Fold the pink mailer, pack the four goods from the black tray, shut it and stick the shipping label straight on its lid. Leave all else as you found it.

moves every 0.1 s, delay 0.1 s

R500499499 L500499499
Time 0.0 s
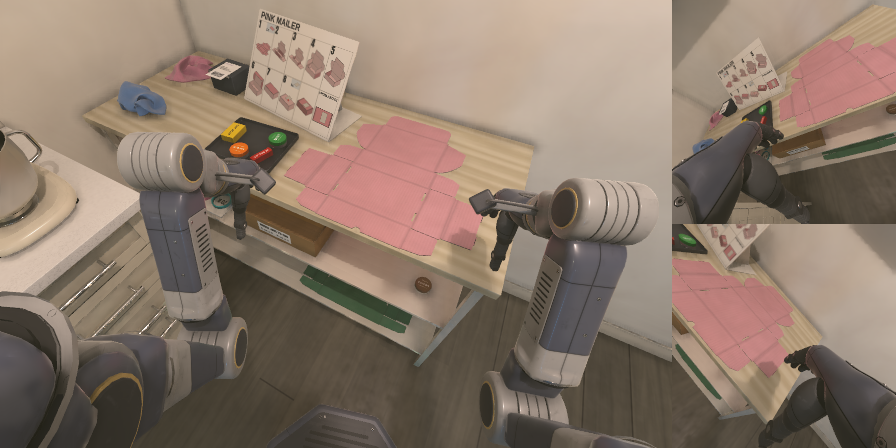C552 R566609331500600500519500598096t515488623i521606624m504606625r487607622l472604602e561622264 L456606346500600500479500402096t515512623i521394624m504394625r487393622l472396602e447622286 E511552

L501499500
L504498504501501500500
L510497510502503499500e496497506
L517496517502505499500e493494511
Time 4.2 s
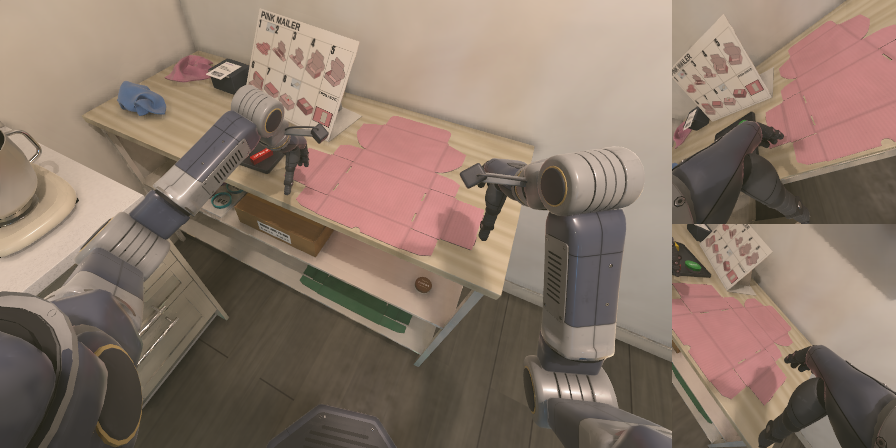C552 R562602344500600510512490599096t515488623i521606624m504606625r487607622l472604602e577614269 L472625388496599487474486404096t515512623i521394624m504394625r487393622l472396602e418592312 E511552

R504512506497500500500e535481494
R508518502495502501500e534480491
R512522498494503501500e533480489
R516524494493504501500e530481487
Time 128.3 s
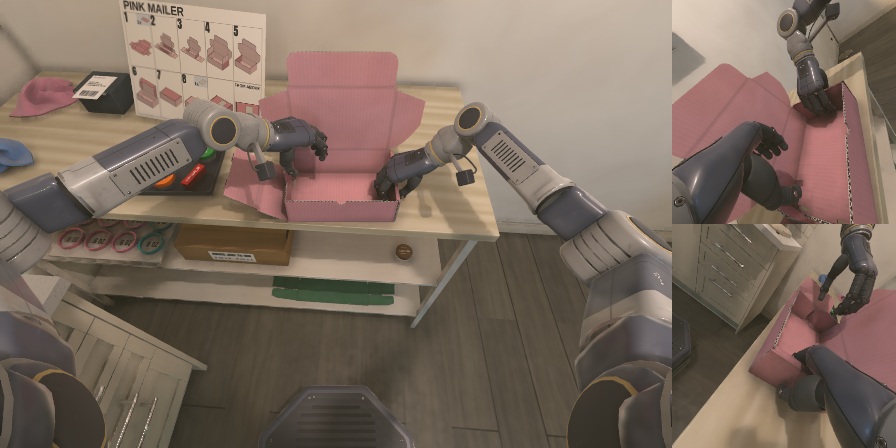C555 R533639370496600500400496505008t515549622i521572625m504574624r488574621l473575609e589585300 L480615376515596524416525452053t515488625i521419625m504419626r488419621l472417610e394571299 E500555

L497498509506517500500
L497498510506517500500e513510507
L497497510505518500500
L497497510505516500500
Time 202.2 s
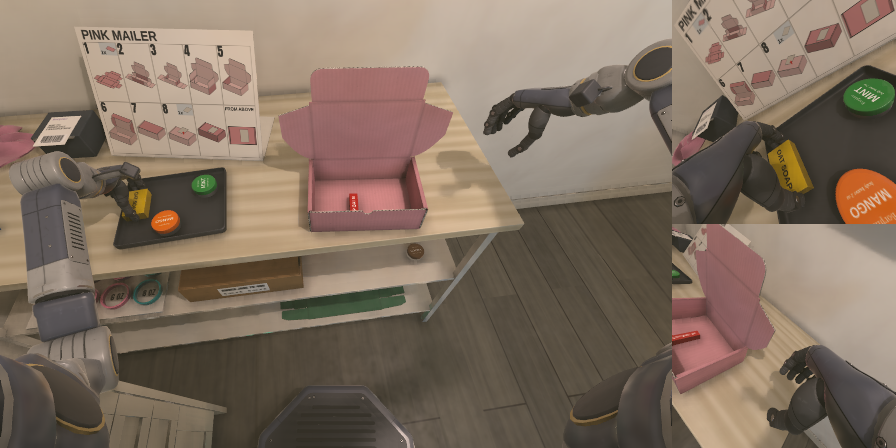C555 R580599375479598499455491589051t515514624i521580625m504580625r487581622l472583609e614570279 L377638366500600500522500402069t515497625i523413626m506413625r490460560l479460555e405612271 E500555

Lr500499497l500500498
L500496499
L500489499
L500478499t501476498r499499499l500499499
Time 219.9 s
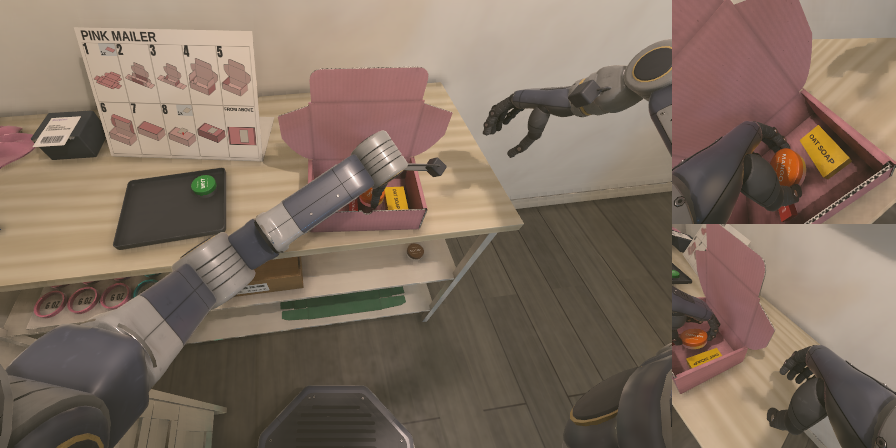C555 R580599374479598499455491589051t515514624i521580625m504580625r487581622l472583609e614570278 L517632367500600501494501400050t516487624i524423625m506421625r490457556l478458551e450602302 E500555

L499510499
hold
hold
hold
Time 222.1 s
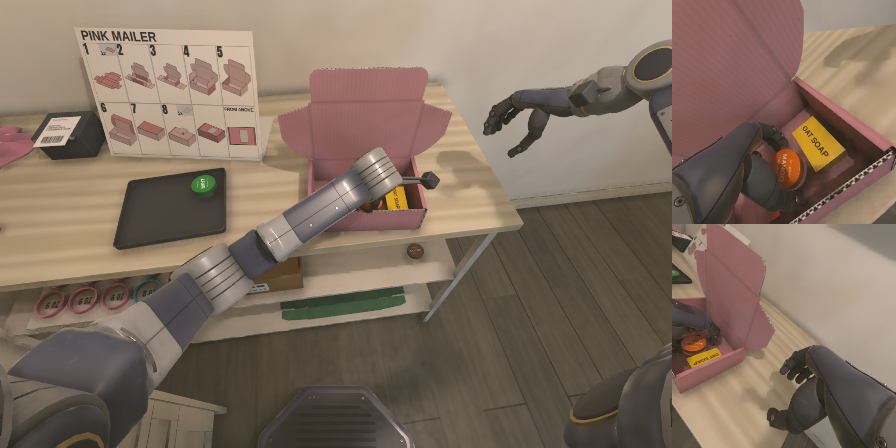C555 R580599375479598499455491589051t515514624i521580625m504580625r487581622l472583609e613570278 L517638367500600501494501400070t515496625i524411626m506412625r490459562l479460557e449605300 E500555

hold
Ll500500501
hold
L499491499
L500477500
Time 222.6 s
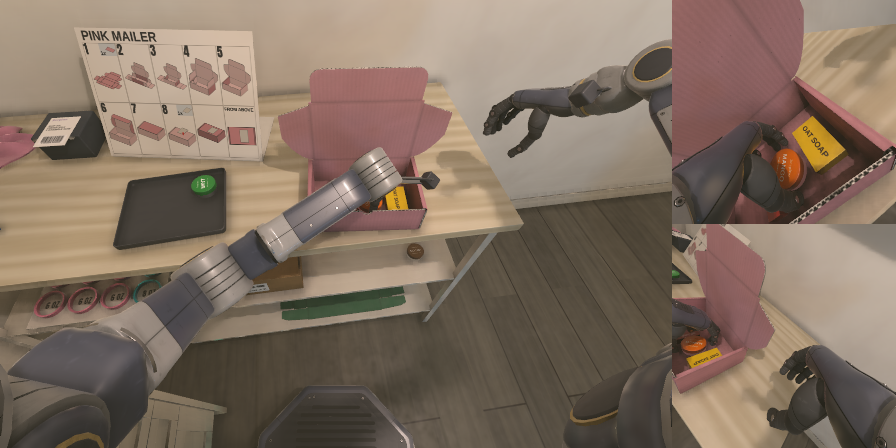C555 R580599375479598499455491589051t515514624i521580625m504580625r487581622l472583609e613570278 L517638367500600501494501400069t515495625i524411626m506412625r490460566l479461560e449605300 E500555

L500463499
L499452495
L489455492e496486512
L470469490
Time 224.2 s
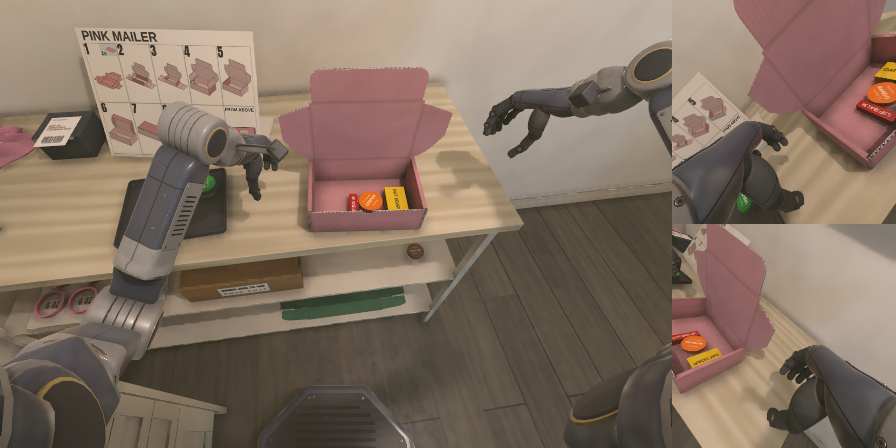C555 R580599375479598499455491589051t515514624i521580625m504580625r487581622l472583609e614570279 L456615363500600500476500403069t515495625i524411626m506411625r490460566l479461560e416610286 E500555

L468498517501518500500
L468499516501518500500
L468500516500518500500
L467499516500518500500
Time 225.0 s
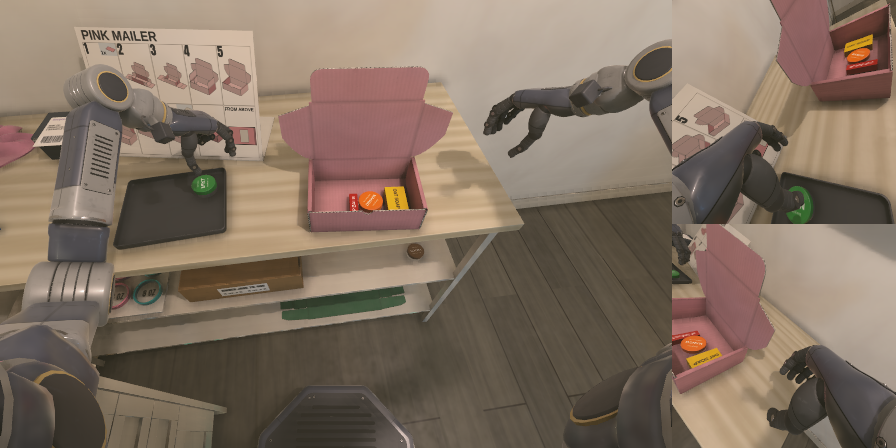C555 R580599375479598499455491589051t515514624i521580625m504580625r487581622l472583609e614570278 L426616378500600500430500429069t515495625i524411626m506411625r490460566l479461560e404597292 E500555

L472518497
L487509497
hold
hold
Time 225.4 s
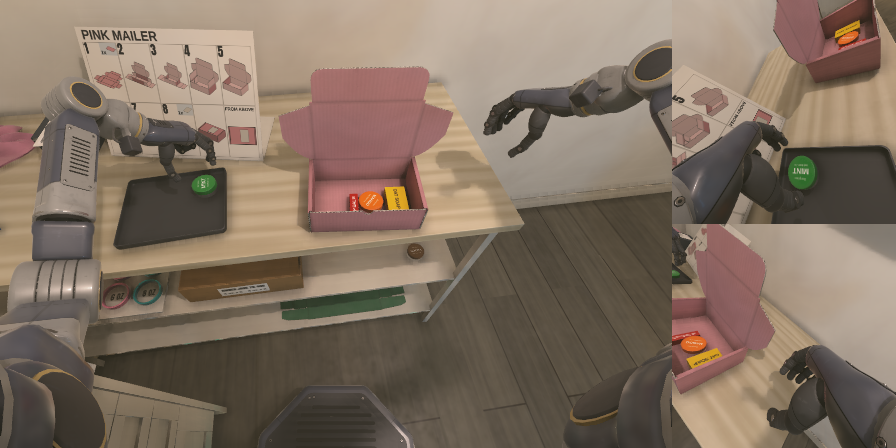C555 R580599374479598499455491589051t515514624i521580625m504580625r487581622l472583609e614570278 L414622378501600500426501433069t515495625i524411626m506411625r490460566l479461560e402596291 E500555

hold
hold
hold
L501499499
hold
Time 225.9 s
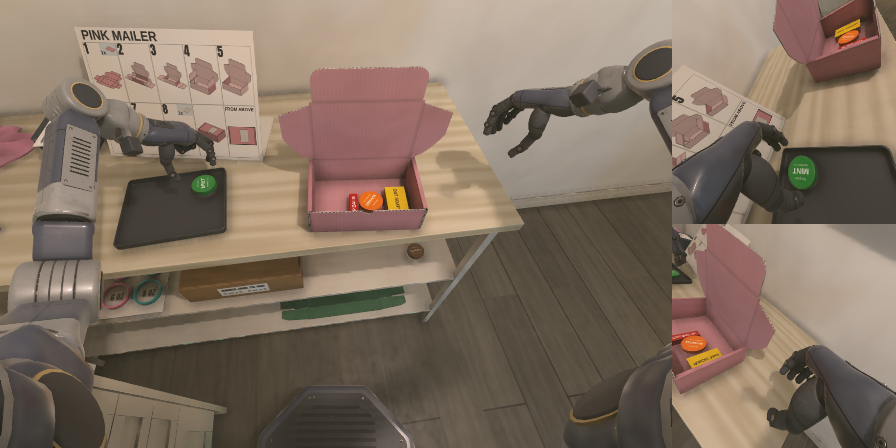C555 R580599374479598499455491589051t515514624i521580625m504580625r487581622l472583609e614570278 L414622379500600500426500433069t515495625i524411626m506411625r490460566l479461560e402596291 E500555

hold
L500500499
hold
L500506499
L501518498
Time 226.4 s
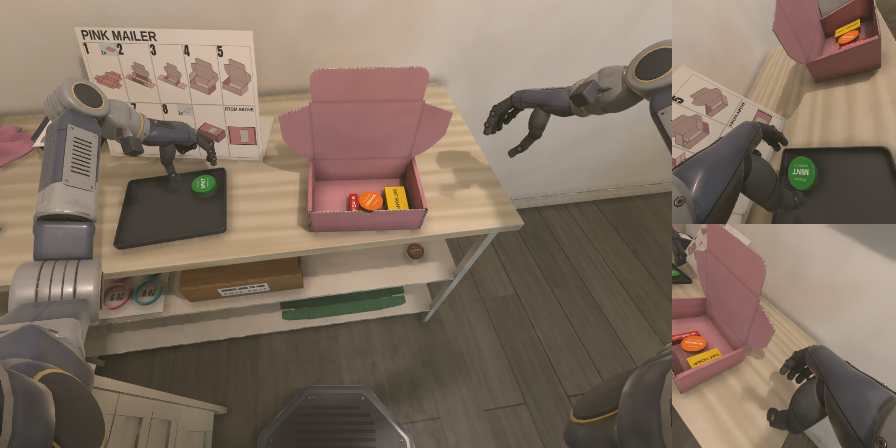C555 R580599374479598499455491589051t515514624i521580625m504580625r487581622l472583609e614570278 L414622379500600500426500433069t515495625i524411626m506411625r490460566l479461560e402596291 E500555

L501526498
L501526498
L501522499e502505496
L501519498
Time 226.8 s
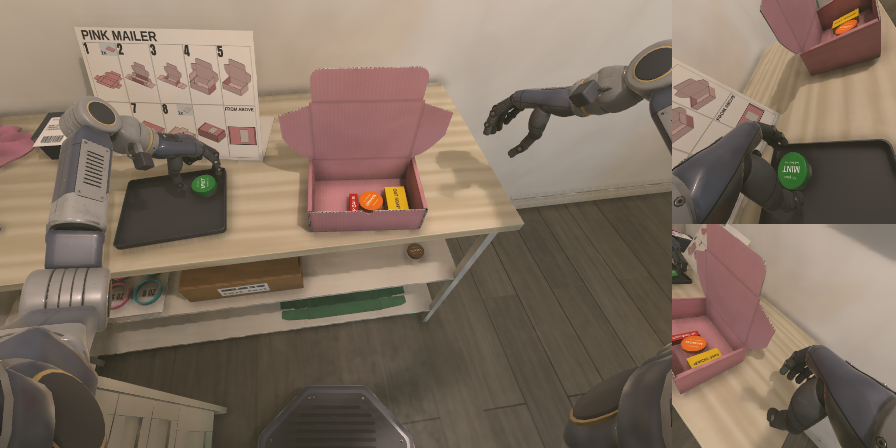C555 R580599374479598499455491589051t515514624i521580625m504580625r487581622l472583609e614570278 L415632378500600500426500433069t515495625i524411626m506411625r490460566l479461560e404599289 E500555

L500513498
L500507498
Li499500500
hold
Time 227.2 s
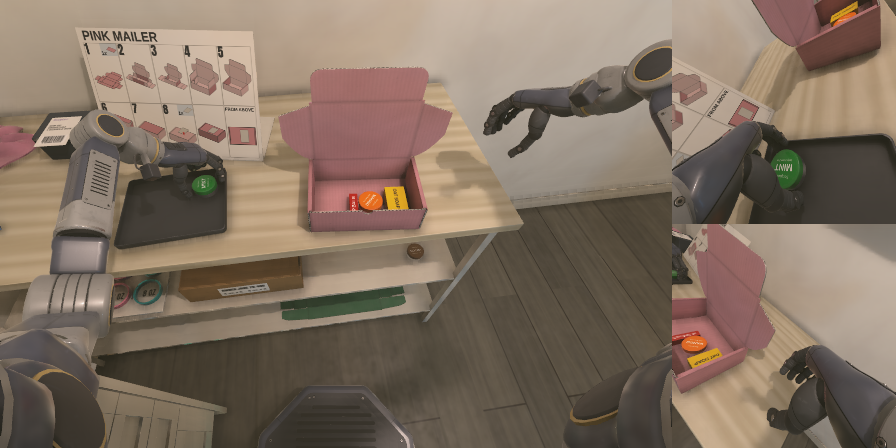C555 R580599375479598499455491589051t515514624i521580625m504580625r487581622l472583609e614570279 L415636379501600502426502433069t515495625i524411626m506411625r490460566l479461560e404601289 E500555

hold
Lt500496500i500505500m500505500
hold
Lt500496500i500505500m500505500
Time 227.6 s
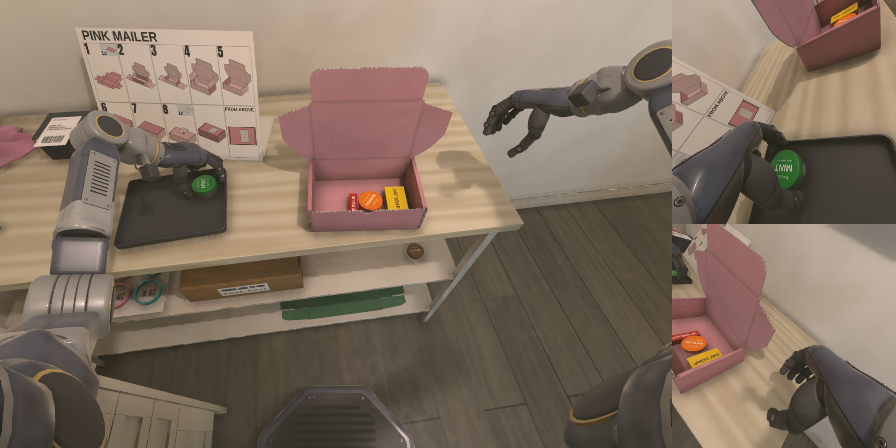C555 R580599375479598499455491589051t515514624i521580625m504580625r487581622l472583609e613570279 L415636379502600502426503433066t515494625i524412625m506414626r490460566l479461560e404601288 E500555

Lt500496500i500506500m500505500
Lt500496500m500505500
Lt500496500m500505500
Lt500496500i500506501m500505500
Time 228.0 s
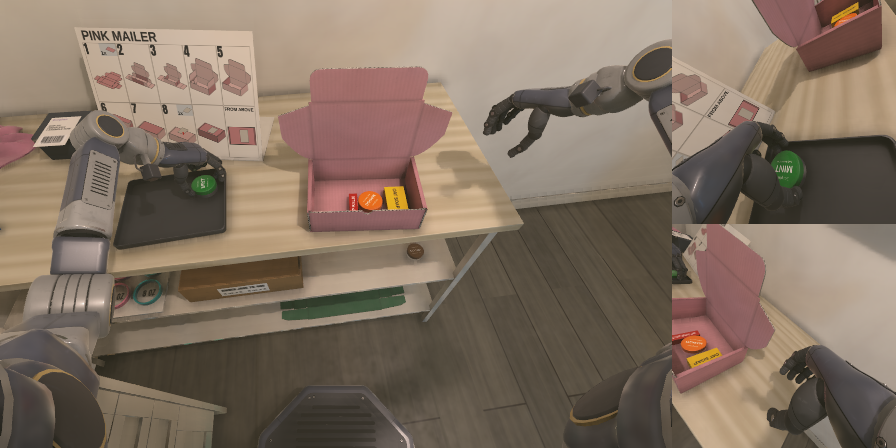C555 R580599375479598499455491589051t515514624i521580625m504580625r487581622l472583609e613570279 L415636379502600502426503433058t515489625i524414625m506420626r490460566l479461560e404601288 E500555

Lt500501500m500501500
hold
Lt500500499i500501500m500501499
Lt500490500i499505500m500506499r500500499l500500499
Lt501481498i499509500m500510498r500500497l501500497
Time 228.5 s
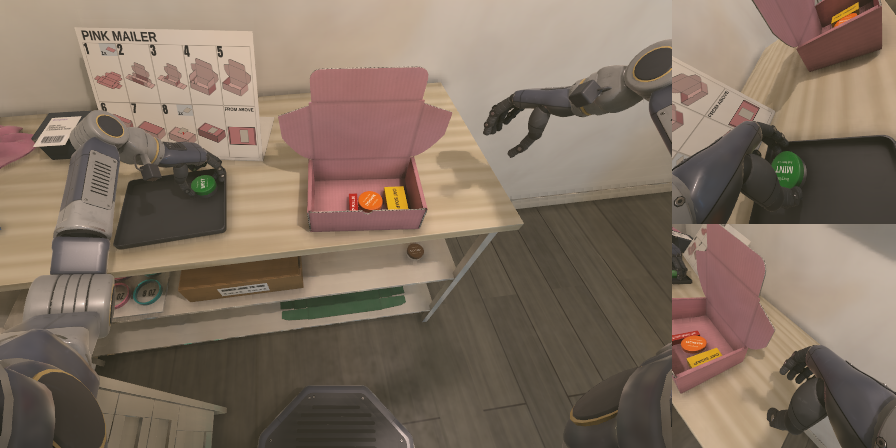C555 R580599375479598499455491589051t515514624i521580625m504580625r487581622l472583609e613570279 L415636379502600502426503432058t515490624i524413625m506421625r490460566l479461560e404601288 E500555

Lt501476497i499513500m500512497
Li499514499m500513496r500500497
L498502498t500479496i499515499m500516496r500500497l501500497
L499494498t500480496i499507499m500519496
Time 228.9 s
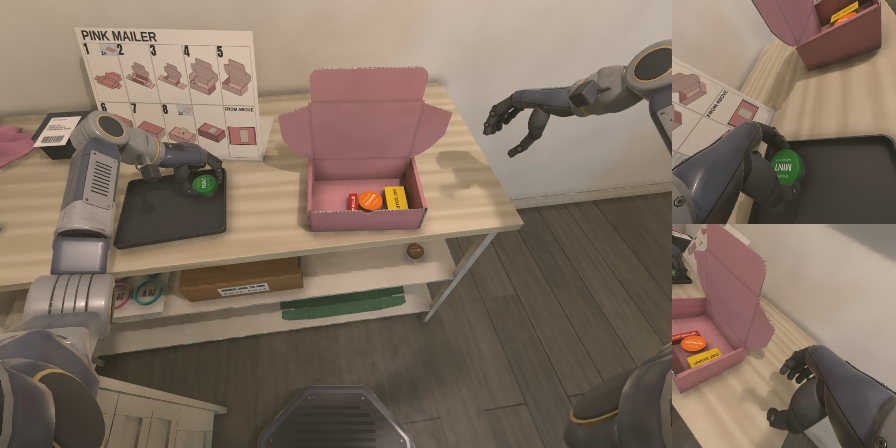C555 R580599375479598499455491589051t515514624i521580625m504580625r487581622l472583609e613570279 L415637379501600501426502433048t516484624i523422625m506420625r490460563l479461557e404601288 E500555

L499482499t500479496r500500497
L499467500i499505500r500500497l500500498
L500468499
L500483499r500499497l500500498
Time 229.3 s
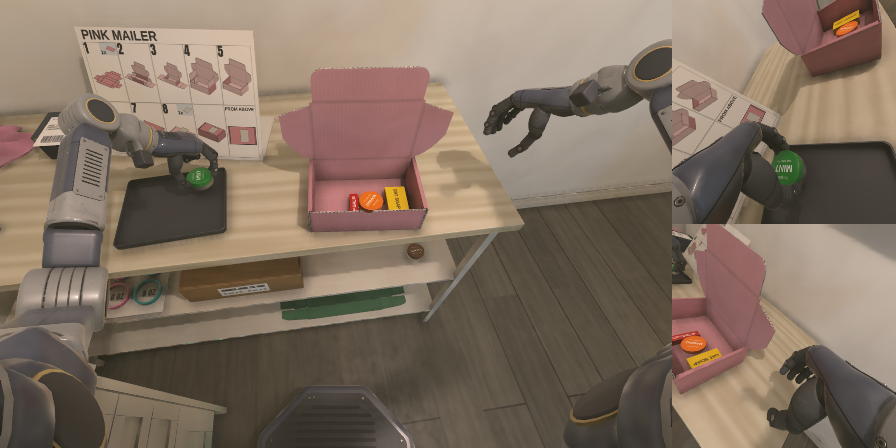C555 R580599374479598499455491589051t515514624i521580625m504580625r487581622l472583609e614570278 L415628379500600501426501433048t516485625i523423625m507421626r491460560l479461554e403598289 E500555

hold
hold
Li500504499r499499499l500499499
L512496494
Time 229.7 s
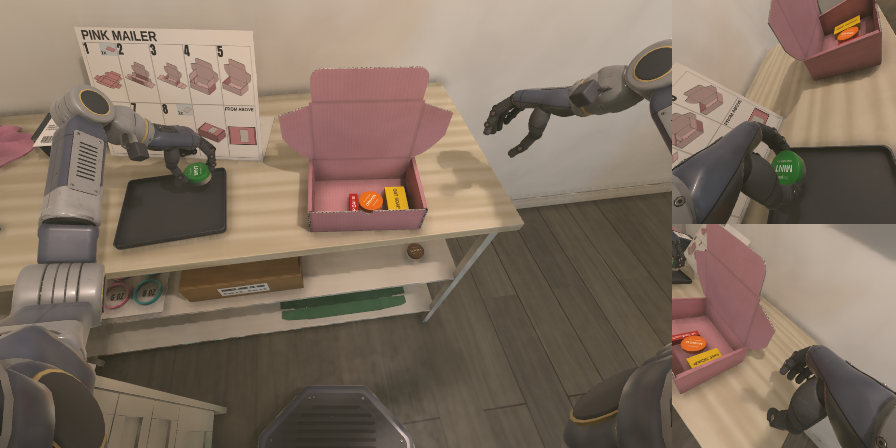C555 R580599374479598499455491589051t515514624i521580625m504580625r487581622l472583609e614570278 L415626379500600500426500433048t516485625i523423626m507421626r491459557l479461552e402597290 E500555

L533491485500498500500
L547488479500497500500r500499499l500499499
L550486478501497500500e509515491
L550485479500497500500
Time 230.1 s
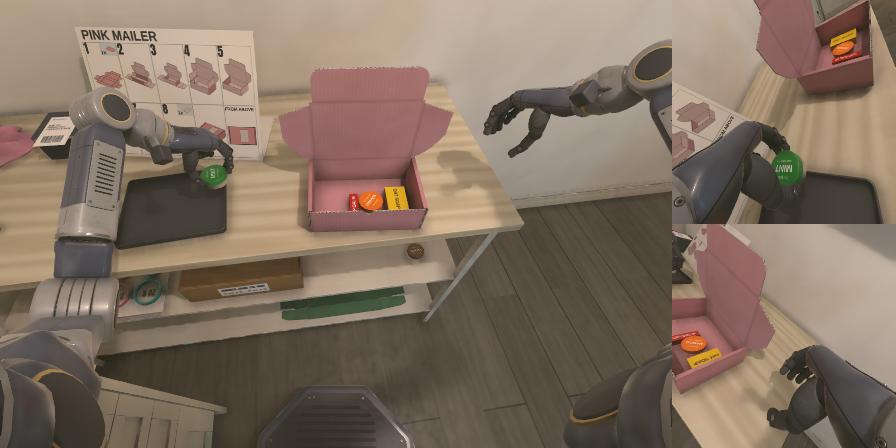C555 R580599374479598499455491589051t515514624i521580625m504580625r487581622l472583609e614570278 L430622373500600501428501430048t516485625i524423625m507421626r490458556l478459551e405602287 E500555

L549485479500497500500
L549486479500497500500
L549487480499497500500
L551489484499497499500
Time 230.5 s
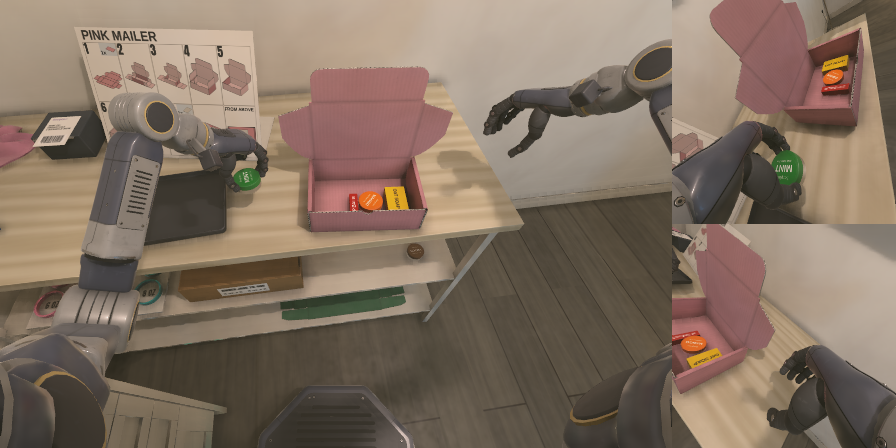C555 R580599375479598499455491589051t515514624i521580625m504580625r487581622l472583609e614570278 L452616364500600501432500427048t516485625i524423625m507421626r490458556l478459551e410607286 E500555

L553492489500497499500
L554496497500497500500e518495517
L554498505500497500500e520490522
L553501510500497500500t499478495r500499500l500499500e524489523
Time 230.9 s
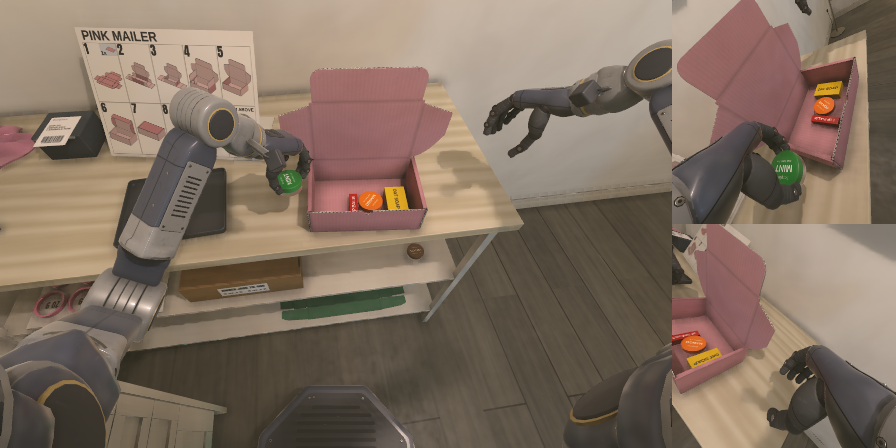C555 R580599375479598499455491589051t515514624i521580625m504580625r487581622l472583609e614570279 L475613361500600500435500424048t516485625i524423625m507421626r490458556l478459551e417607291 E500555

L552503512501496499500e527489522
L541514512501497499500
L522532511
L506542507
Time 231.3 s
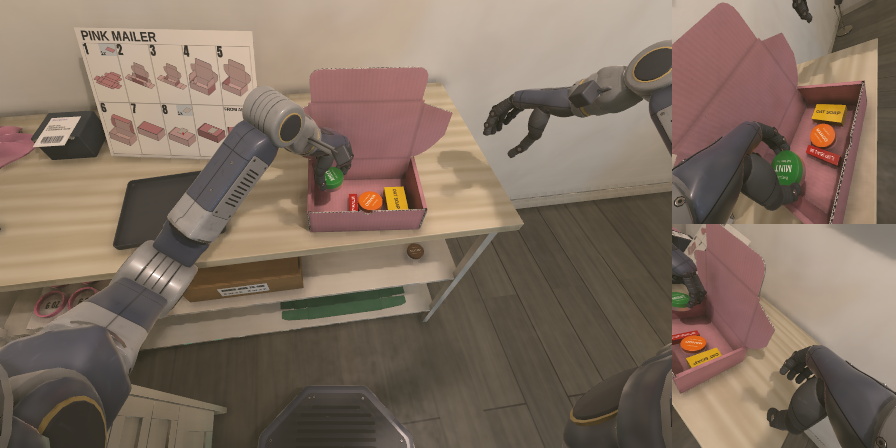C555 R580599374479598499455491589051t515514624i521580625m504580625r487581622l472583609e613570278 L496620367500600500439500421048t515485624i524423625m507421626r490457556l478458551e428604299 E500555

L500541502
L498534500
L497526500
L497516499
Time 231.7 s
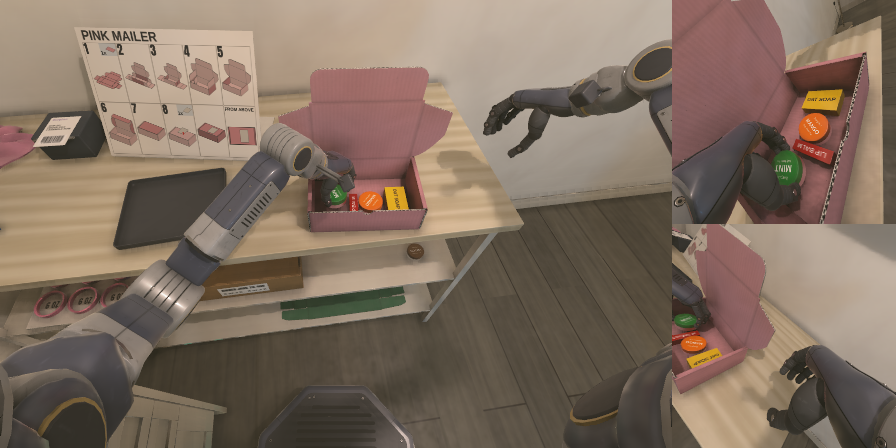C555 R580599374479598499455491589051t515514624i521580625m504580625r487581622l472583609e614570278 L496634368500600501439501421048t515485624i524423625m507421626r490457556l478458551e430608294 E500555

L498506499
hold
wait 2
Lt500489499i500502500m499509498
Lt500499500i500499500m500500501
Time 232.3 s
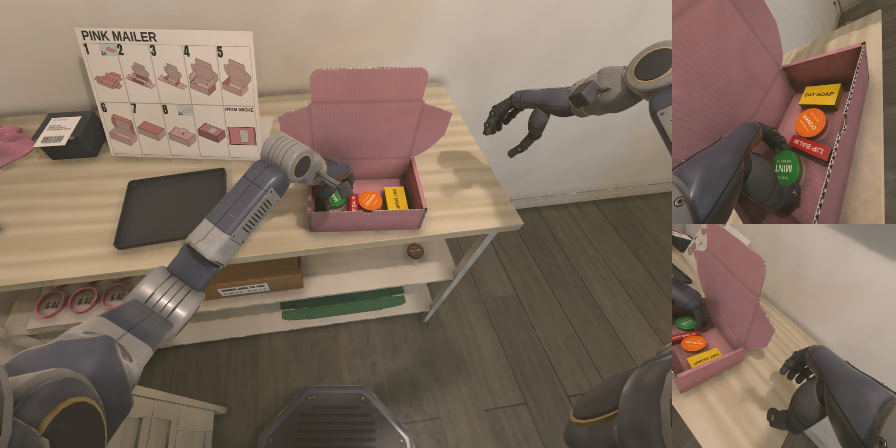C555 R580599375479598499455491589051t515514624i521580625m504580625r487581622l472583609e613570279 L496637368501600501438501421048t515485624i524424625m507421626r490457556l478458551e429610293 E500555

Lt500501500i500498500m500498500
Lt500502500i500497500m500497500
Lt500503500i500496500m500497500
L499500499t500507500i500491500m500493500r500501502l500501501
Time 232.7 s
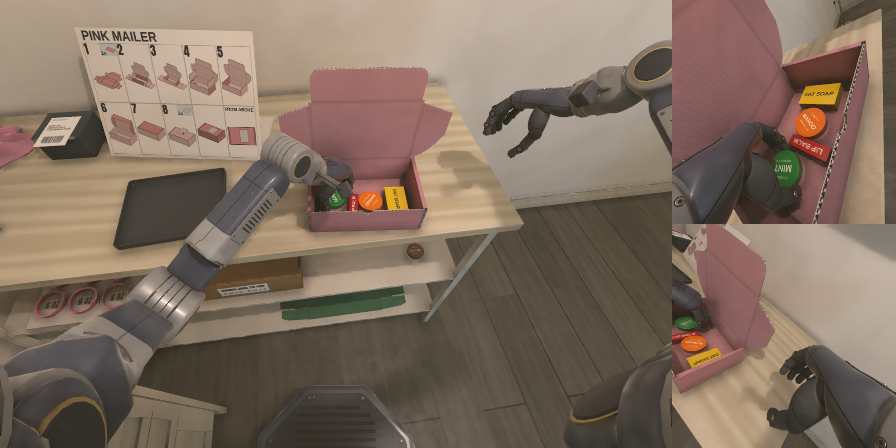C555 R580599375479598499455491589051t515514624i521580625m504580625r487581622l472583609e613570278 L496637368500600501439501421052t515487624i524422625m507418626r490457556l478458551e429610292 E500555

Lt500508500i500490500m500492500r500502504l501502505
Lt500506500i500493500m500495499r500501503l500501503
Lr500501507l501502506
Lr500501505
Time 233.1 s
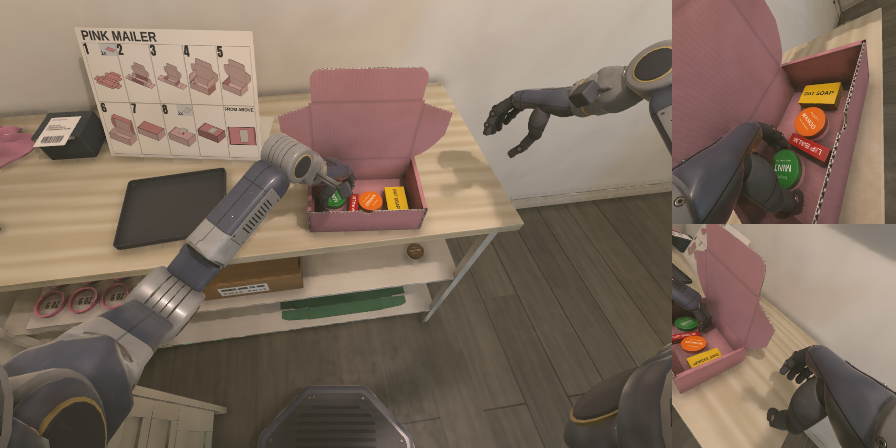C555 R580599375479598499455491589051t515514624i521580625m504580625r487581622l472583609e613570278 L496637368500600501439501421068t515495624i524412625m507411626r490459559l478460554e429610292 E500555

hold
Lr500500502l500500502
Lr500500502
hold
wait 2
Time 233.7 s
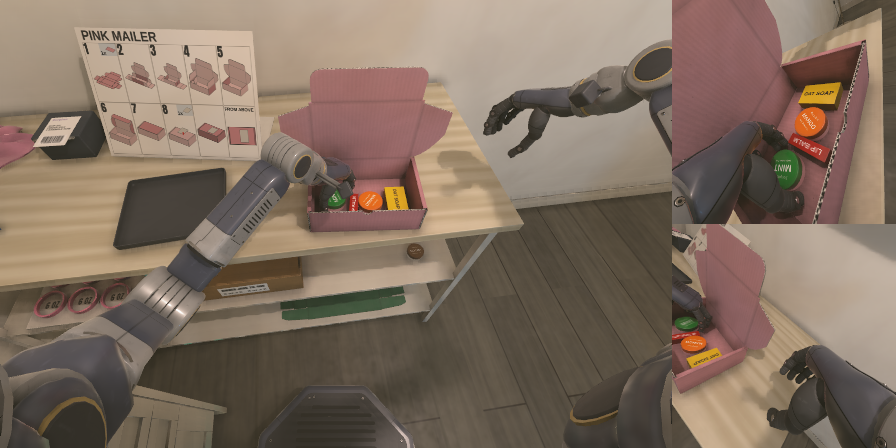C555 R580599375479598499455491589051t515514624i521580625m504580625r487581622l472583609e613570278 L496637368500600501439501421069t515496624i524412625m507411625r490460566l478461559e429610292 E500555

hold
L498499499
hold
L499499499500499500500
L499500499
hold
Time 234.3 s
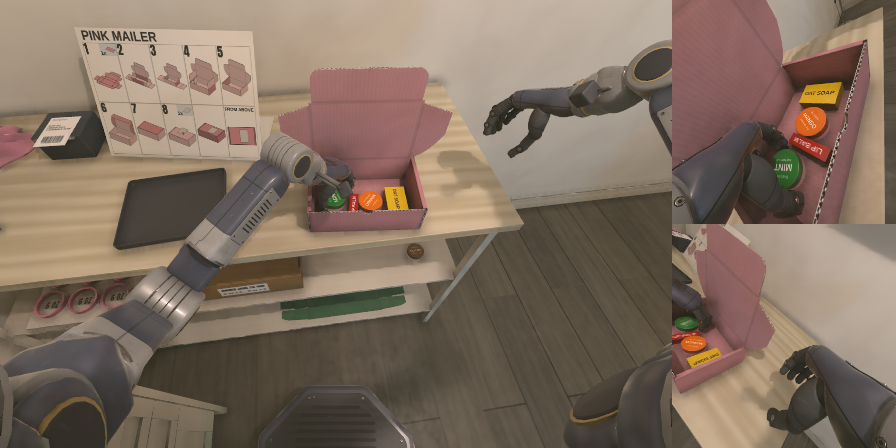C555 R580599375479598499455491589051t515514624i521580625m504580625r487581622l472583609e614570278 L496637368500600501439501421069t515496624i524412625m507411625r490460566l478461559e429610292 E500555

L499497499
L499484499
L499469498e497488513
L495459495501498499500e494487512
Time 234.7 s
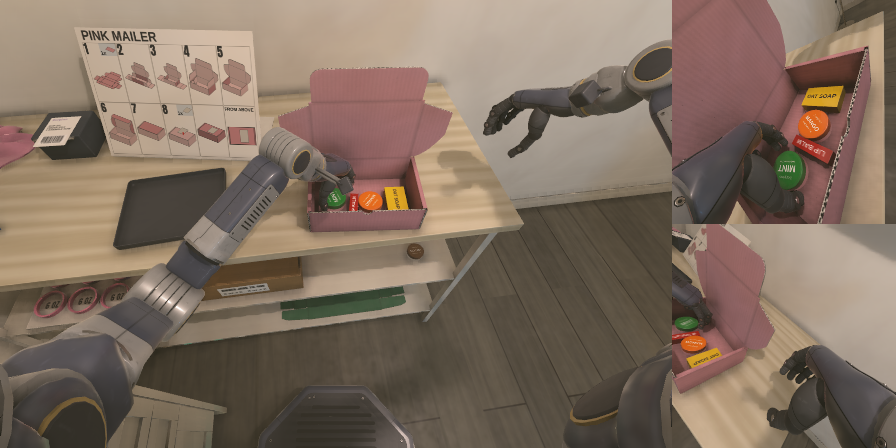C555 R580599375479598499455491589051t515514624i521580625m504580625r487581622l472583609e613570278 L496633368500600501439501421069t515496624i524412625m507411625r490460566l478461559e429609293 E500555

L488455491502495498500
L479455488503491497500
R498498499500501500500 L473458488502487495500
R495494500499505501500 L472463493500485493500
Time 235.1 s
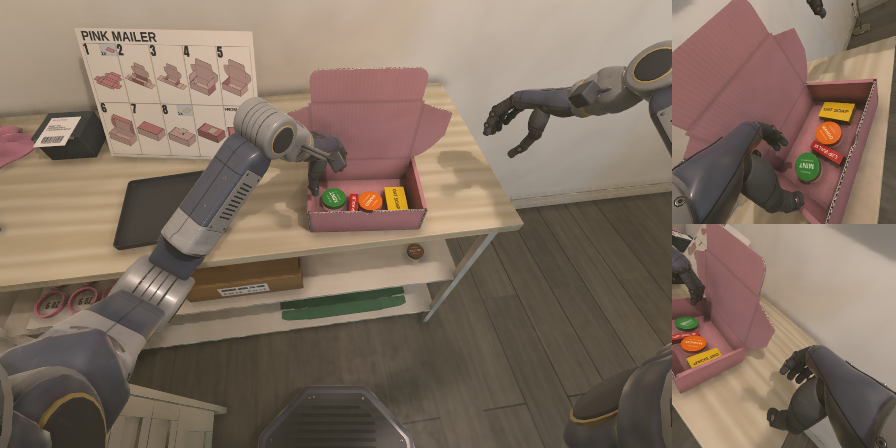C555 R580599375479598499455491589051t515514624i521580625m504580625r487581622l472583609e613570278 L489614365504600505448506415069t515496624i524412625m507411625r490460566l478461559e426606296 E500555

R492488503498508501500 L474466499497484493500
R489483505497512502500 L475467502496484492500
R487481505496515502500 L475468503496484492500
R486480505496516502500e500480507 L474469503495485492500
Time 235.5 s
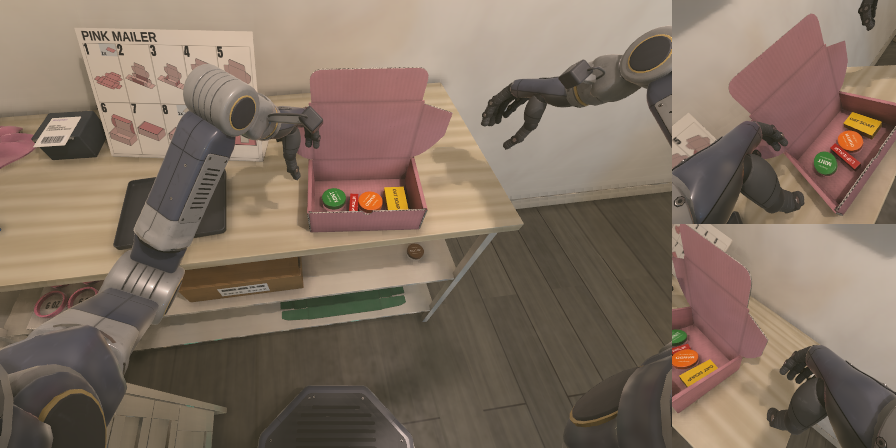C555 R576594376476597499469494595051t515514624i521580625m504580625r487581622l472583609e614567279 L479599364515599503471508405069t515496624i524412625m507411625r490460566l478461559e423604297 E500555

R485479505496516503500e499478508 L475470503495485492500
R486479505496516503500 L478472505496484492500
R487481506496516502500 L482475508496484493500e496483512
R487483506496516502500 L488481511495484495500
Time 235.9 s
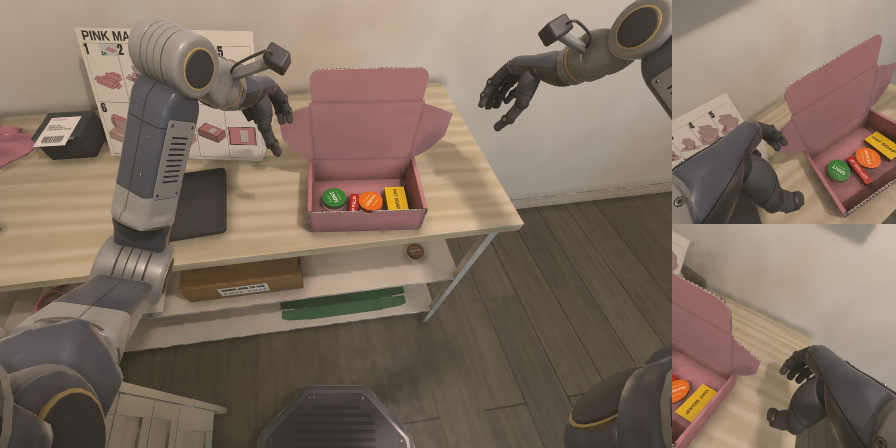C555 R571585379472596499493499600051t515514624i521580625m504580625r487581622l472583609e614558282 L469586367526596502495503400069t515496624i524412625m507411625r490460566l478461559e422598301 E500555

R486484506495516503500 L493485514495483496500
R484487507495516503500 L498488517495483497500
R482489508495516502500 L501491519495483498500
R481493508495516501500 L503493520495483498500
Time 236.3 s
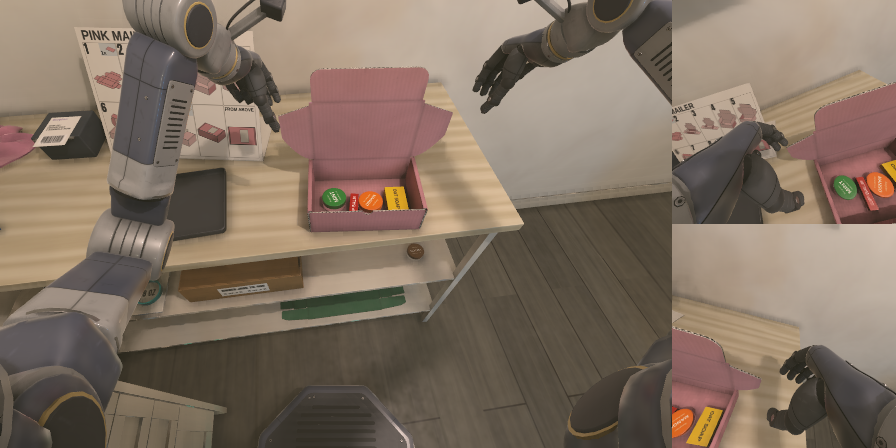C555 R564579383468595499517507598051t515514624i521580625m504580625r487581622l472583609e610550288 L467580374532595501520495402069t515496624i524412625m507411625r490460566l478461559e423591307 E500555

R479496508495516501500e483484519 L504494522495483498500
R478498509495515501500e481484519 L504495522495483499500
R480498508495514501500 L504496520495484499500
R488498504497509501500 L502498512497490499500
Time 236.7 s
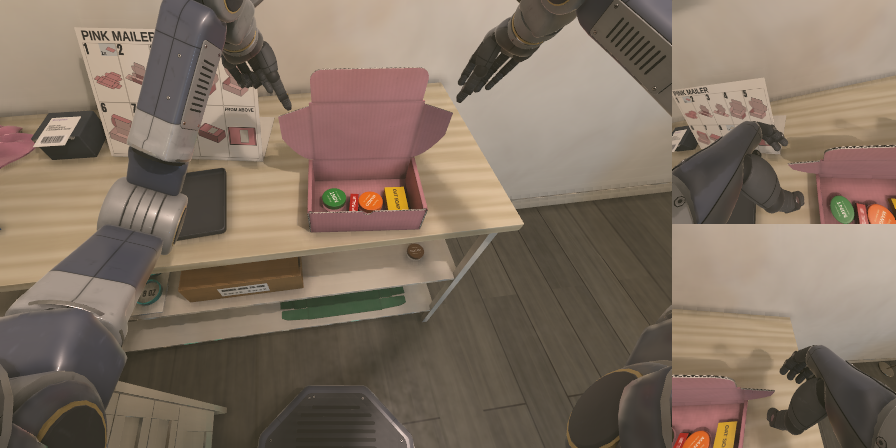C555 R554578387466594499541516590051t515514624i521580625m504580625r487581622l472583609e601542297 L470578384534594501547485413069t515496624i524412625m507411625r490460566l478461559e432580315 E500555

R496499500
hold
hold
hold
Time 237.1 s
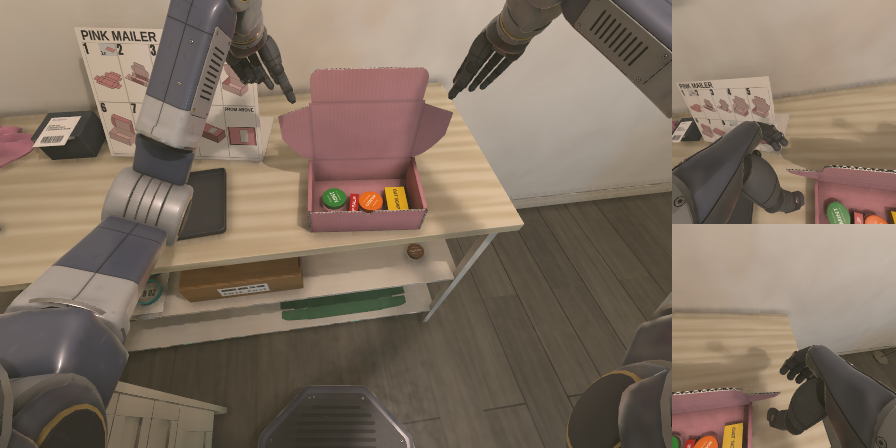C555 R553578388466594499544517588051t515514624i521580625m504580625r487581622l472583609e600542298 L470578385534594502549484414069t515496624i524412625m507411625r490460566l478461559e432579315 E500555

hold
Rt500499500i500501500m500501500
Rt500494501i500507501m500505500r500493498l500498500
Rt500485501i501513501m501513501r501474487l502483498
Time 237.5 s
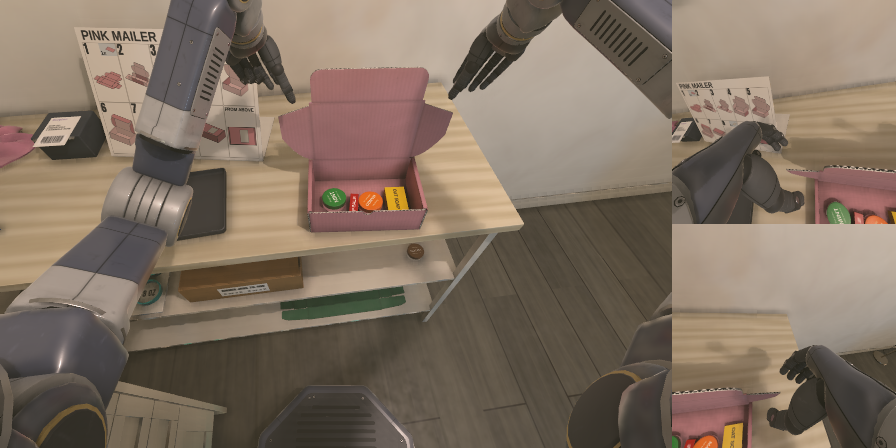C555 R554578388466594499544517589052t515513624i521581625m504580625r487581622l472583609e600542298 L470578385534594502549484414069t515496624i524412625m507411625r490460566l478461559e432579315 E500555

Rt500480500i502521500m502521501r502462468l506463484
Rt501484499i502519498m502521500r502468453l506459462
R499499499t500487498r502483462l503474456
hold
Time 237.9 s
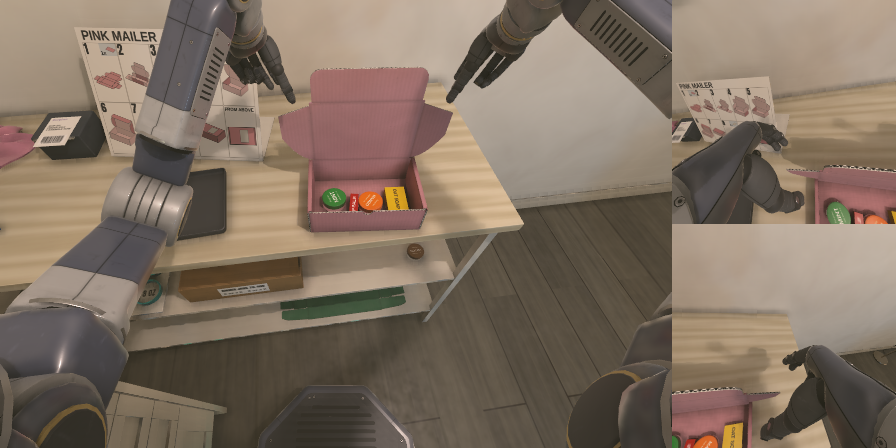C555 R553578388466594499543516589095t515493624i523604625m506603626r489541582l478541584e600542298 L470578385534594502549484414069t515496624i524412625m507411625r490460566l478461559e432579315 E500555

Rt500496499r500500495l500500486
Rr500500495l501500495
Rr500501495l501500497e498507503
Rr500500498e497521506
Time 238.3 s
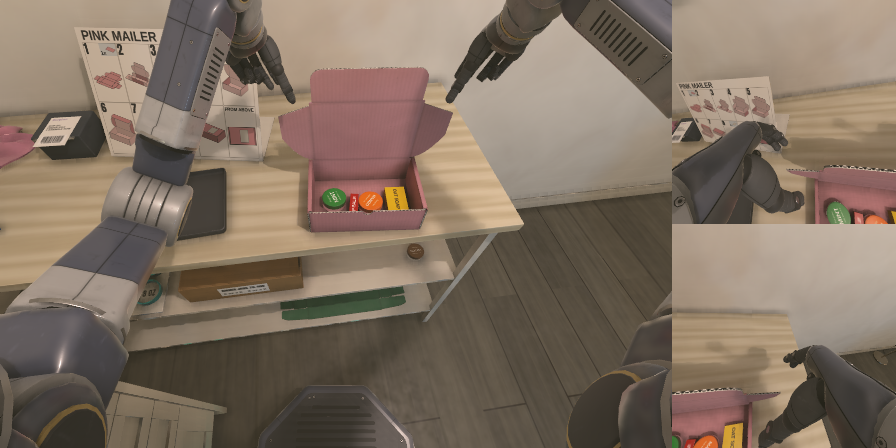C555 R553578388466594499544516589096t515488623i523606624m506606626r490540569l479538561e600542298 L470578385534594502549484414069t515496624i524412625m507411625r490460566l478461559e432579315 E500555

R499500499r500500499e494531509
Rr500500499e490533511 L500499499e501500500
Re488533511 Le500498500
Re486530510
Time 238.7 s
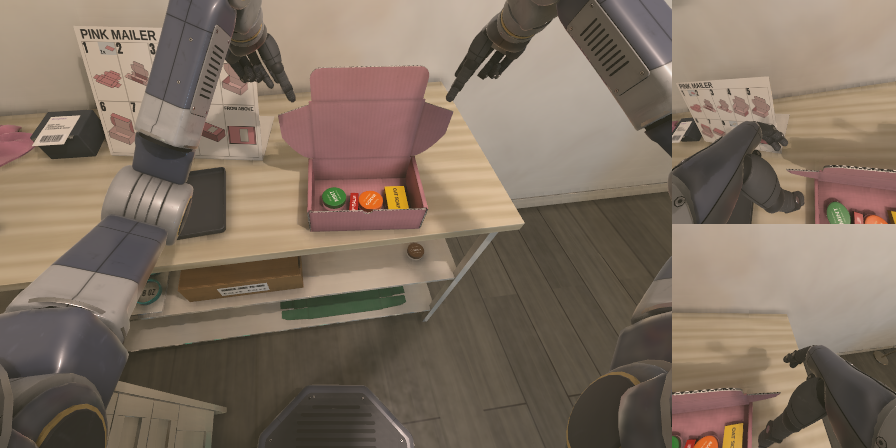C555 R553577388466594499543517589096t515488623i523606624m506606626r490540567l479539560e598553301 L470577385534594502549484414069t515496624i524412625m507411625r490460566l478461559e432579315 E500555

Re483530510
Re481527510
Re479524510
Re478522509
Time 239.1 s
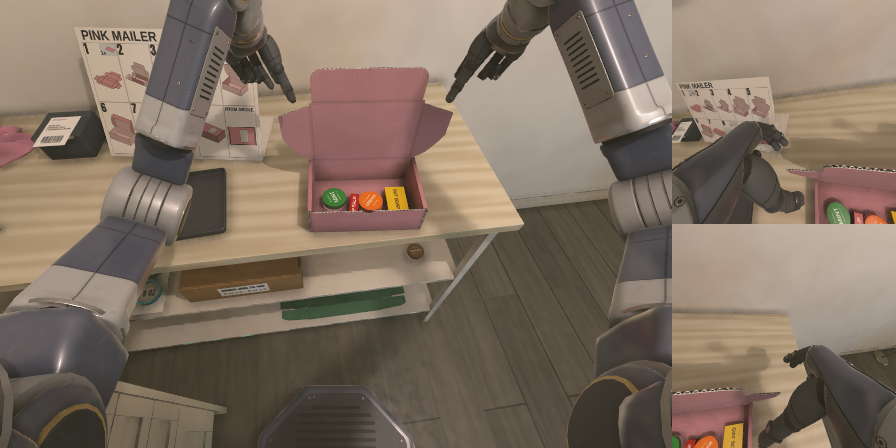C555 R553578388466594499543517589096t515488623i523606624m506606626r490540566l479539560e592566305 L470578385534594502549484414069t515496624i524412625m507411625r490460566l478461559e432579315 E500555

Re480517508
hold
hold
hold
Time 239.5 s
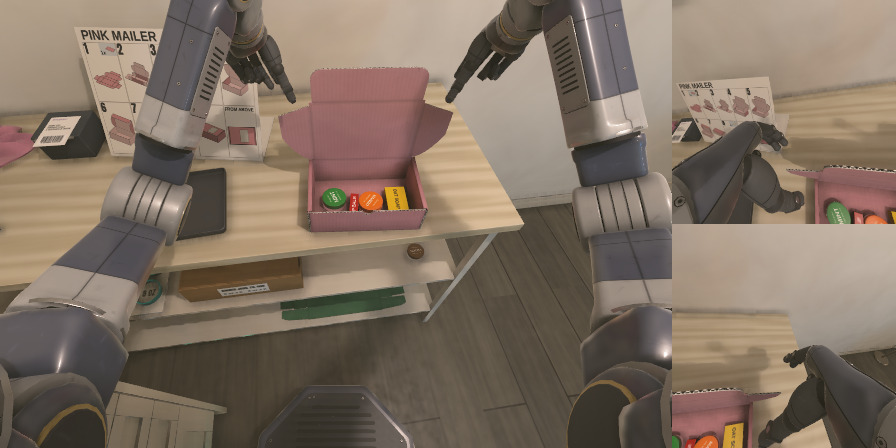C555 R553578388466594499543517589096t515488623i523606624m506606626r490540566l479539560e585573307 L470578385534594502549484414069t515496624i524412625m507411625r490460566l478461559e432579315 E500555

R498511500498506500500t500508501i500492501m500492499 L501509499498494500500t500494500i500506500m500505500
R497523502496511500500t500512501i500488501m500489499 L501520500496489500500
R497529502496509500500t500512501i500488501m500488500 L502527500496490500500m500505500
R498528501498505500500t500512500m500487500 L502529500498494500500t500495500i500504500m500505500
